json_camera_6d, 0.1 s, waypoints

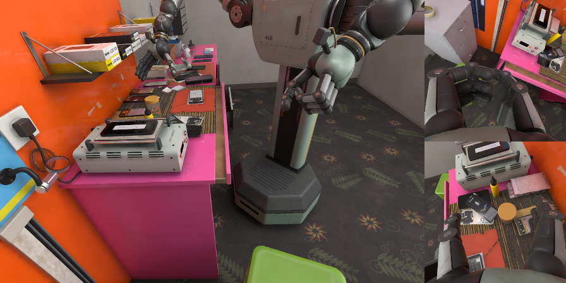R -228 -276 852, -6 98 -21, -97 -1 23, 126, tips 0 -75 145, 23 74 147, 0 74 147, -23 74 147. L 170 -83 465, -69 67 28, -31 -62 72, 0, tips 0 0 145, 23 -11 108, 0 -11 108, -23 -11 108. Camera 452, -6 -80 -59
{"right": {"position": [-0.228, -0.276, 0.852], "rotation": [-0.217, -0.219, -0.951, -0.974, -0.013, 0.225], "gripper": 0.126, "thumb": [0.000, -0.075, 0.145], "index": [0.023, 0.074, 0.147], "middle": [0.000, 0.074, 0.147], "ring": [-0.023, 0.074, 0.147]}, "left": {"position": [0.170, -0.083, 0.465], "rotation": [-0.657, -0.408, -0.634, -0.307, -0.624, 0.719], "gripper": 0.000, "thumb": [0.000, 0.000, 0.145], "index": [0.023, -0.011, 0.108], "middle": [0.000, -0.011, 0.108], "ring": [-0.023, -0.011, 0.108]}}

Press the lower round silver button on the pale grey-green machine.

{"right": {"position": [-0.229, -0.276, 0.852], "rotation": [-0.217, -0.220, -0.951, -0.974, -0.012, 0.225], "gripper": 0.126, "thumb": [0.000, -0.075, 0.145], "index": [0.023, 0.074, 0.147], "middle": [0.000, 0.074, 0.147], "ring": [-0.023, 0.074, 0.147]}, "left": {"position": [0.110, -0.070, 0.565], "rotation": [-0.687, -0.435, -0.582, -0.254, -0.606, 0.753], "gripper": 0.000, "thumb": [0.000, 0.000, 0.145], "index": [0.023, -0.011, 0.108], "middle": [0.000, -0.011, 0.109], "ring": [-0.023, -0.011, 0.108]}}
